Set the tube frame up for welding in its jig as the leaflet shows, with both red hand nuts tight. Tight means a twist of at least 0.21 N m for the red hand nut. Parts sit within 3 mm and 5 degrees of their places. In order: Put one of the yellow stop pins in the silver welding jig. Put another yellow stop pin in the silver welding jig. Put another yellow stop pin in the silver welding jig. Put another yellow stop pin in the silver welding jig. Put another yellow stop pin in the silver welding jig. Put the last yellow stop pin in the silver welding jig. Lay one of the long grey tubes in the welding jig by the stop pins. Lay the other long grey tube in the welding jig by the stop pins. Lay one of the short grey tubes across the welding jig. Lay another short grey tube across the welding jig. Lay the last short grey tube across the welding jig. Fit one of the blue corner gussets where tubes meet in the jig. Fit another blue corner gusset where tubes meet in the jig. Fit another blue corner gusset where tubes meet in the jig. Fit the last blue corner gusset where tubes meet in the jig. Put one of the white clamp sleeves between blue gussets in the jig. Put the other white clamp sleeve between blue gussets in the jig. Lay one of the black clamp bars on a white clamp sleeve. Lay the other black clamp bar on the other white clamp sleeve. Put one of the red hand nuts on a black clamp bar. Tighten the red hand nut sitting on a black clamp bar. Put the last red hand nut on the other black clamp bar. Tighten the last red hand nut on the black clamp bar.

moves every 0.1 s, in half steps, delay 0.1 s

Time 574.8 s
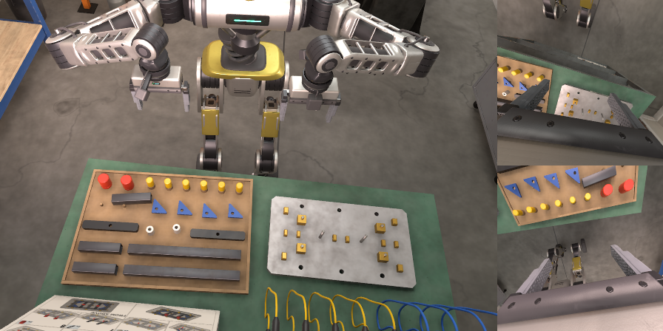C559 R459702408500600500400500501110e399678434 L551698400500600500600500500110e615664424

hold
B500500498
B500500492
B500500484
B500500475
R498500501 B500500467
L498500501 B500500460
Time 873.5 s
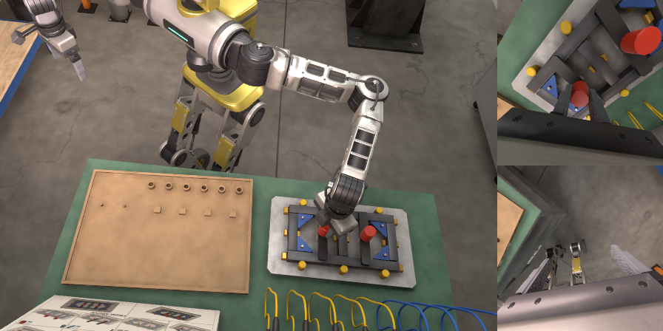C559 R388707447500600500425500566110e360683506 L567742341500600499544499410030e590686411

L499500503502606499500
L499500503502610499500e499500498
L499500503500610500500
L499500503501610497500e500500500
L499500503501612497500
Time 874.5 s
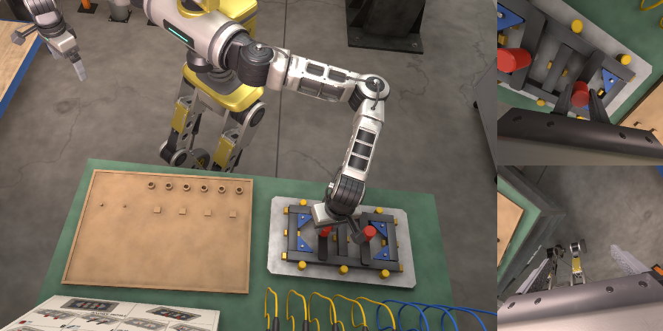C559 R388707446500600500425500566110e360684506 L567742341499600500400499499030e590684410

L501500504499612498500e501498502
L501500504499610498500
L503500503499610498500e501500504
L503500503499610498500
L503500503497610499500e501500504
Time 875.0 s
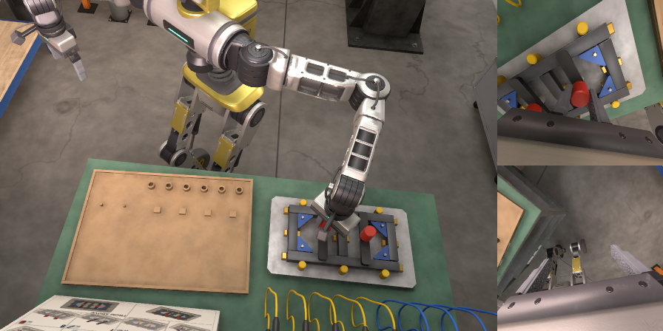C559 R388707446500600500425500566110e360684506 L567742341499600500438500579030e590683410

L503500503497610499500
L503500503497610499500e499504504
L503500501497610499500
L503500501497610499500
L503500501497610499500e501502504
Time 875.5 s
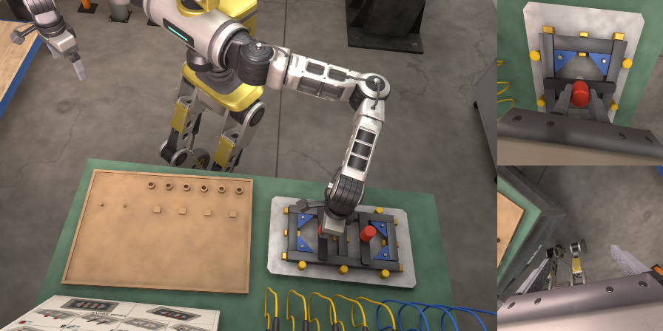C559 R388707446500600500425500566110e360683506 L567742342500600500533500594030e590683410

L503500501497610499500
L504500499497610499500e501502504
L502500499498610501500
L502500499498600501500
L502500499498560501500e501500504
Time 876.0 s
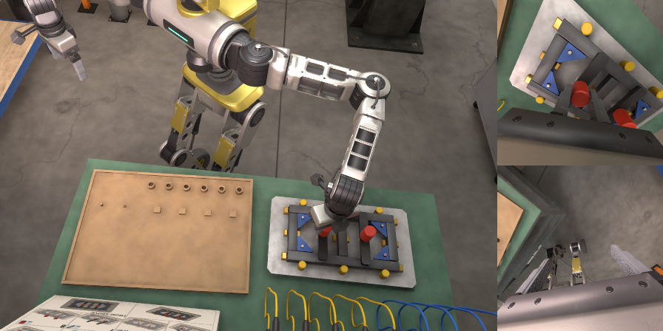C559 R388708447500600500425500566110e360684506 L567742342500600500598500522030e590682410

hold
L502498499498502501500
hold
L502498499498500501515
L502498499498500501511
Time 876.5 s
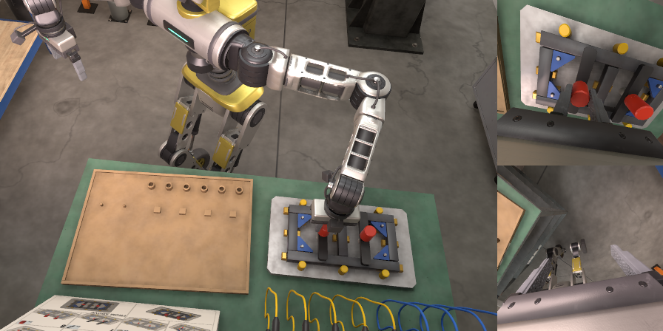C559 R388707447500600500425500566110e360684506 L567742341500600500600500495030e590682410

L500500500
hold
L498500501500488500500
L500500500500450500500
Re501500502 L500500500500412500500e500504500
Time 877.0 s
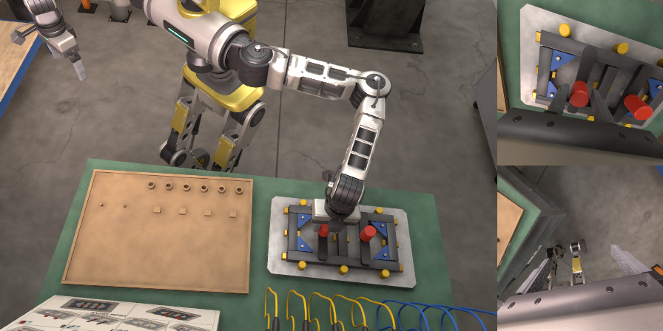C559 R388707447500600500425500566110e360684505 L567742342500600499600500503041e590682410

L499500498500394500500
L500500500500392500500e500504500
L500500500500392500500
L500498500498392501500e501504502
Re499494504 L500500500498392501500
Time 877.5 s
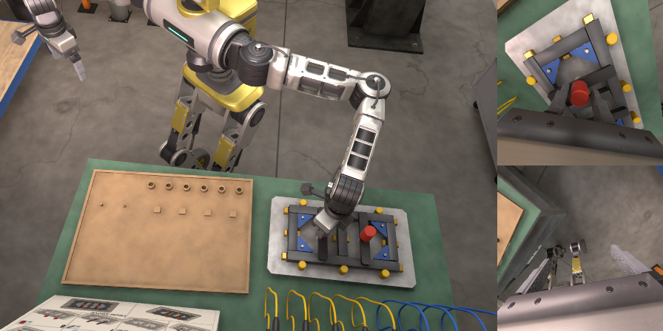C559 R388708447500600500425500566110e360684505 L567742342501600500563500578041e590682410

L500500500501390502500e501504502
L500500500501390502500
L500502500500392500500e499504498
L498500501500392500500
L498500501500392500500e501504502
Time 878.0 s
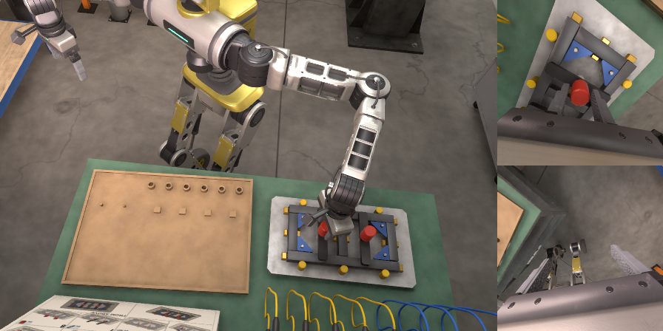C559 R388707447500600500425500566110e360684506 L567742342500600500468500595041e590683410

L500500500498390501500
L500500500498390501500e499508503
L500500500500392500500
L499502498501392502500e499504498
L500502500500390500500
